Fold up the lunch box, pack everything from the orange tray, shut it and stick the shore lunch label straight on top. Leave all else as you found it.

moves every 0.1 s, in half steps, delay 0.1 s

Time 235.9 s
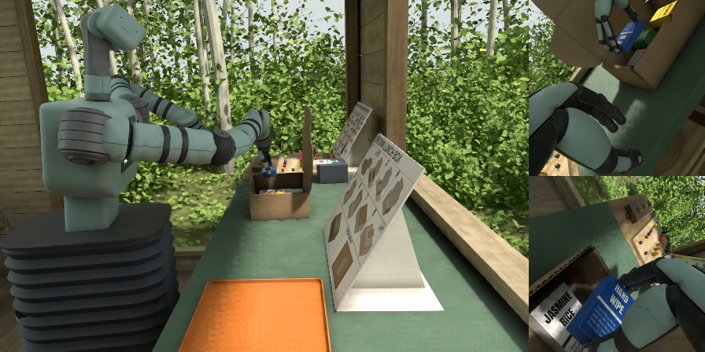C514 R501583602522598500498500600070t513501605i517584606m503583605e468544509 L454583645516599495407517532032t513483605i517438606m504438605e362505652

R500554494e499506499
R500546494e497506503
R497530491e500504497
R496516487e503500492
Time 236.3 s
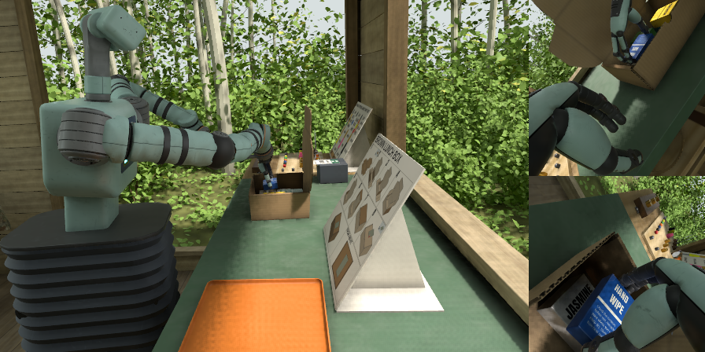C514 R502595601522598500499500600070t513501605i517584606m503583605e468545508 L454583645516599495407517532032t513483605i517438606m504438605e362505652

hold
hold
hold
hold
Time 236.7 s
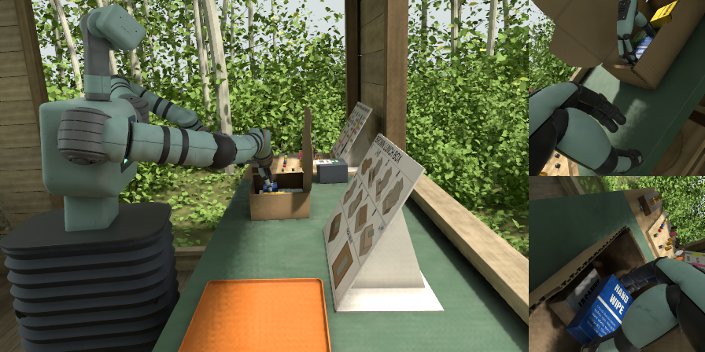C514 R501596600522598500498500600070t513501605i517584606m503583605e469545507 L454583645516599495407517532032t513483605i517438606m504438605e362505652

hold
R499496496
R497496494
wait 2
R497496497500502500500t500520500i500491502m500491501
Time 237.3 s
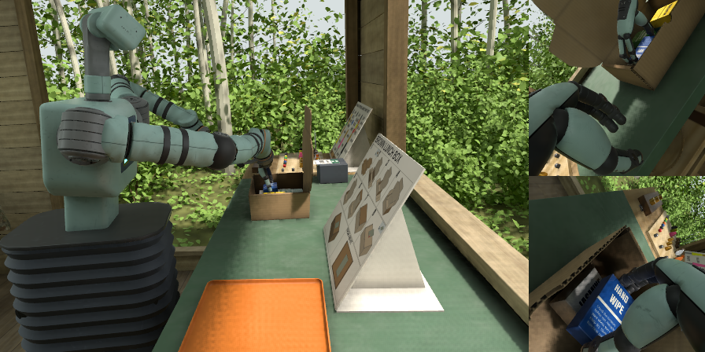C514 R501596600522598500498500600070t513501605i517584606m503583605e469545507 L454583645516599495407517532032t513483605i517438606m504438605e362505652

hold
Rt500510500i500495501m500495500 L500496494
Rt500499500i500499500m500500499 L503494489500502500500
R500496497t500499500i500501500m500501500e501490504 L506494486
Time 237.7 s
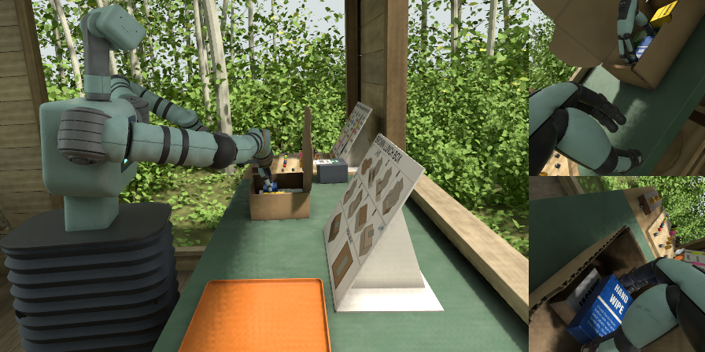C514 R501596600522598500499500600070t513501605i518585606m503583606e469545507 L454583644516599495407517532032t513483605i517438606m504438605e362505652

Rt500499500i500502500m500502500e501486504 L507494485500502500500
R499496496t500499500i500502499m500502500 L507494485500504500500
R497496497t500498501m500503500 L506492483
R497496497t500493499i500502499m500504500 L506492483501502499500
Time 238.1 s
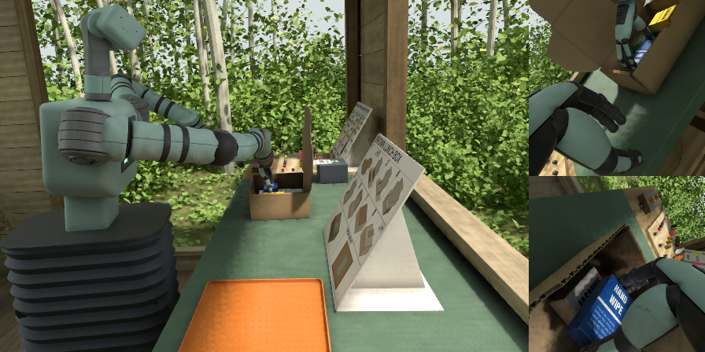C514 R502596600522598500499500600076t513498605i518586605m503585605e469543506 L456582642516599494407516534032t513483605i517438606m504438605e364504653

R497492497t500493499i500504499m500503500 L507494485500504497500
R497474497 L507494485
R496448498t500498500 L508492482500502500500
R497430494 L508492482500504500500
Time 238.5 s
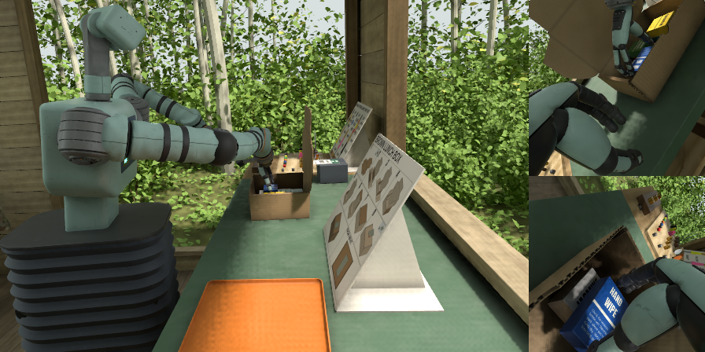C514 R502593600522598500499500600081t513490603i518588605m503588605e470541506 L458581638516598494408517536032t513483605i517438606m504438605e367503654

R499426487501504501500i501500500 L508494482
R502436473503512503500i501500500e521460472 L509494480500504500500
R507452452506522503500i500501500 L510494479500504500500
R510466435506530503500i500501500 L510494479500504500500
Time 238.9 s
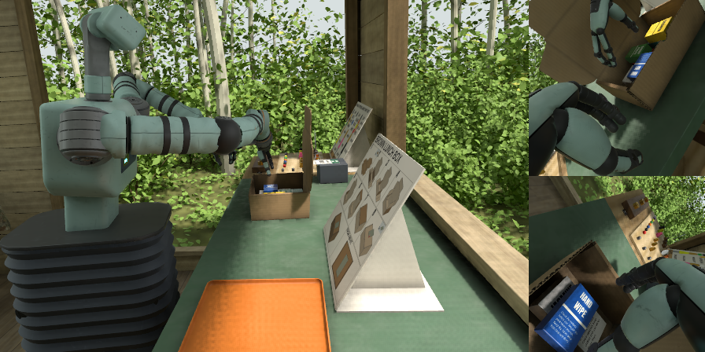C514 R502580597521598500504499600081t513490603i518587605m503589605e474534502 L460581635516598494409517538032t513483605i517438606m504438605e369503654

R510476430506534506500e523492434 L509492480
R510480427506534506500e517498434 L508494482501502499500
R510482427507534504500 L508494482499504499500
R509480428507534504500 L510492479499504499500
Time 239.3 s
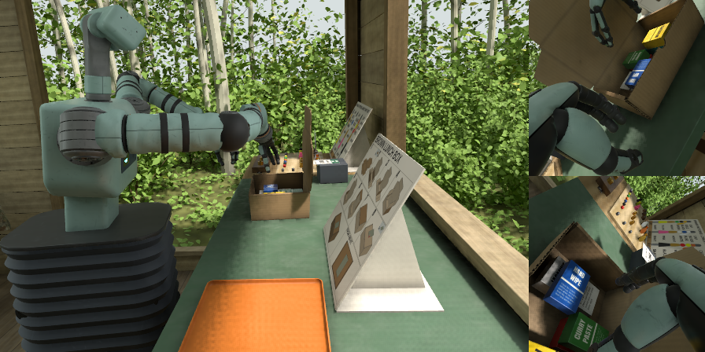C514 R504575582518598500528495596081t513490603i518587605m503589605e479531486 L463580631516599494410517540032t513483605i517438606m504438605e372502655

R509478431506534503500 L513492476501504499500
R510474430506532503500 L516492471500506500500
R510470430506532503500 L521490464500508500500
R510468430506534503500 L525488460500508497500
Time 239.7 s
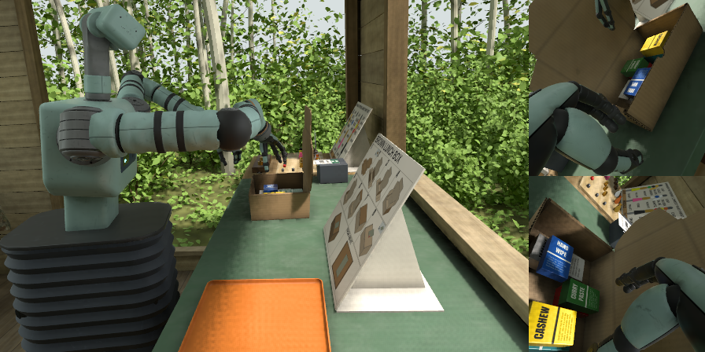C514 R507570566516599501551491586081t513490603i518587605m503589605e481528472 L466579626516598492412518544032t513483605i517438606m504438605e376502656

R509468428507534502500 L525488457499508499500
R509470428507534502500 L527488455499510499500
R509470428507534502500 L527488455500510497500
R510470430506534500500 L525488457501508499500
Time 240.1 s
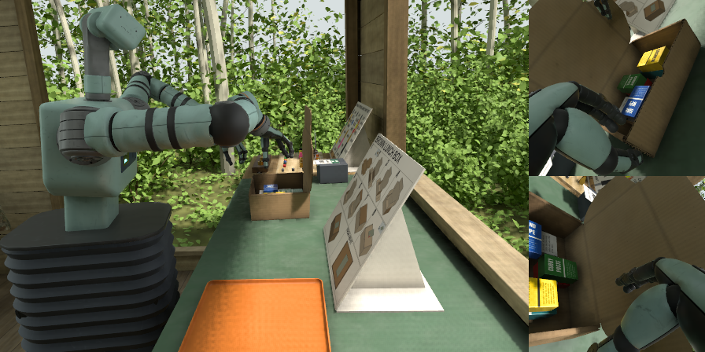C514 R509564551515599503571487569081t513490603i518587605m503589605e480523459 L472577617516598491415519550032t513483605i517438606m504438605e384504658

R510472430506534500500 L524488458500508500500
R510472430506532500500 L522488460499510499500
R510470430507532499500 L524488461499508499500
R509468431506534497500 L524488461499508499500
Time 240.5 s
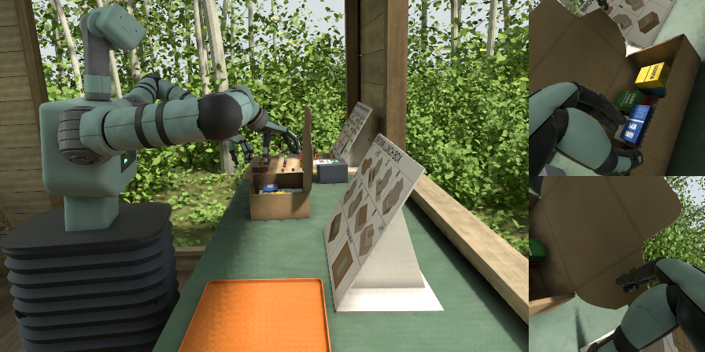C514 R511558535516599504586483549081t513490603i518587605m503589605e477518448 L478576608516598489419519555032t513483605i517438606m504438605e392506660

R507468432504532499500 L524488461500508497500
R507472438504528499500 L519488465501508499500
R506476448504524499500 L515490469500506500500
R504484463503518500500 L510492479499504499500
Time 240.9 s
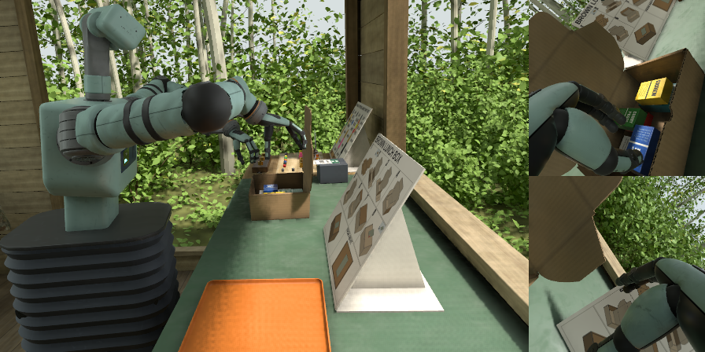C514 R513552521519598505594480527081t513490603i518587605m503589605e473513439 L483574600516598489423519560032t513483605i517438606m504438605e401509660

R500492483501508499500
hold
hold
L497498497
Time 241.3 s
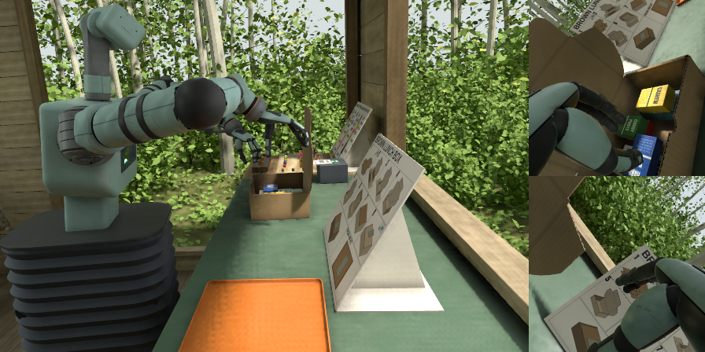C514 R514550516520598505596479519081t513490603i518587605m503589605e472512437 L485573598516598488424520562032t513483605i517438606m504438605e403510660

R499498499
hold
hold
hold
L499496496
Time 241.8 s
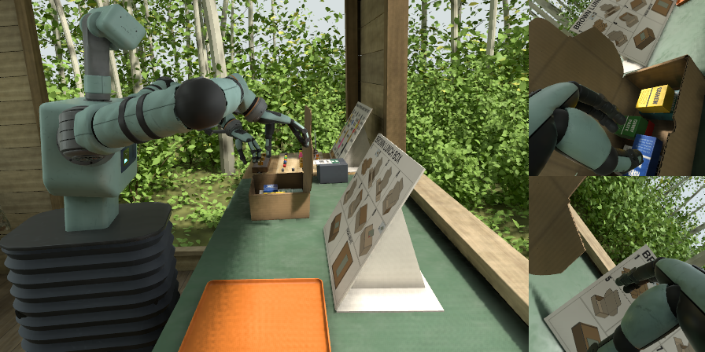C514 R514550516520598505596479519081t513490603i518587605m503589605e472512437 L485573598516598488424520561032t513483605i517438606m504438605e403510660

hold
hold
hold
R496494498 L499492499
R494478500e497482503 L497478500e499494501
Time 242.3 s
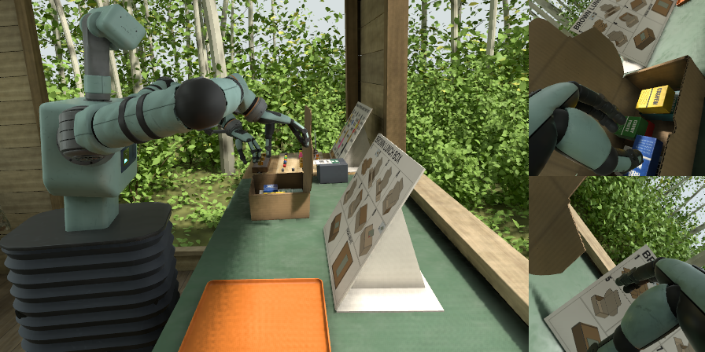C514 R514550516520598505596479519081t513490603i518587605m503589605e472512437 L485573597516598488424520561032t513483605i517438606m504438605e404510660

R494460500e493468504 L497460500e494486503
R496448498e491464503 L496450498e494482503
R496456498e493470504 L496456498e497484503
R499462499e493472504 L499462499e501484501
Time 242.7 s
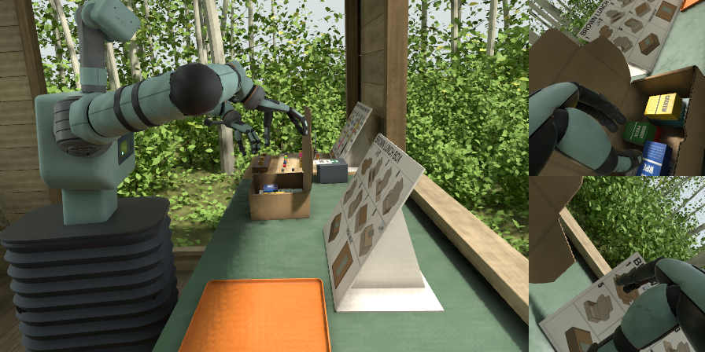C514 R513541517520598505596479519081t513490603i518587605m503589605e470505437 L485565598516598488424520561032t513483605i517438606m504438605e402507660

R500464497e493470504 L500462497e501482501
R500470497e494474503 L500468497e501486501
R500484497e497488503 Le504500502
R500498497 L499496499
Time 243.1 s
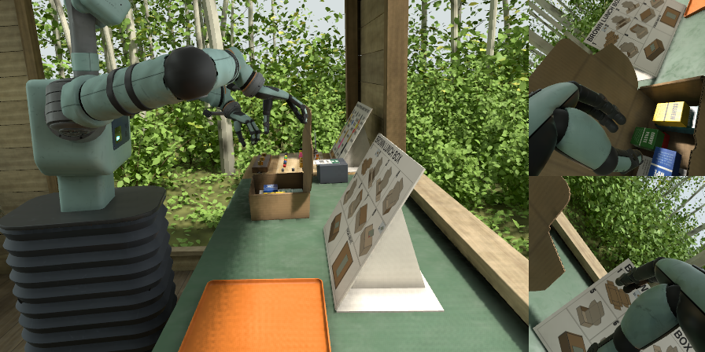C514 R513535517520598505596479519081t513490603i518587605m503589605e469499438 L485558598516598488424520562032t513483605i517438606m504438605e401503660

R499500499500500500500
hold
hold
L499496499
